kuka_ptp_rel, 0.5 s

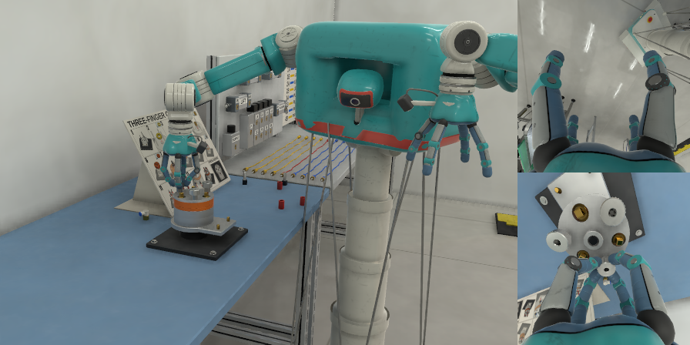R joints 46 47 -47 98 65 -96 96, 457 -266 146, 0 0 -100, 68 -73 0, 17, tips 0 -13 122, 18 0 123, 0 17 123, -13 0 122. L joints 38 81 -24 128 -86 101 -37, 336 366 305, 0 0 -100, 0 -100 0, 126, tips 0 73 123, 73 0 123, 0 -73 123, -73 0 123. Torso joints 551. Base. Camera 1255 792 536, -69 -68 -26, -71 71 3

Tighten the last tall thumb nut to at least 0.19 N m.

R: PTP_REL {A1 -4.69, A2 -4.72, A3 8.41, A4 -0.52, A5 -5.70, A6 -5.82, A7 58.33}
R: GRIP(1.7)
R: SET_thumb({thumb_x 0.0, thumb_y -0.8, thumb_z 0.9})
R: SET_index({index_x -0.1, index_y 0.0, index_z 0.9})
R: SET_ring({ring_x 0.0, ring_y 1.0, ring_z 1.0})
L: PTP_REL {A1 -0.02, A2 -0.06, A3 -0.06, A4 0.20, A5 -0.10, A6 -0.03, A7 0.20}
SET_torso({t1 1.0})
